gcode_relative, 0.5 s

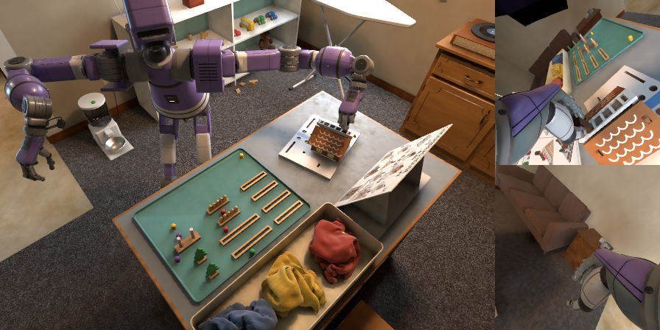R 458 -367 1002, 0 0 -100, 90 -43 0, 34, tips 15 22 125, 24 71 126, 6 71 125, -10 40 66. L 228 715 994, 10 19 -98, -81 59 4, 14, tips 15 -32 124, 24 -60 125, 6 -61 125, -10 -43 56. Base. Camera 1143 317 1816, -65 1 -76, 1 100 -1

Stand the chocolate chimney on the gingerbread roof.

T1 G91 G1 X0.0 Y0.0 Z0.0 A0.0 B0.0 C0.0 S33.7
T2 G91 G1 X0.4 Y-1.1 Z-3.7 A0.0 B0.0 C0.0 S0.0
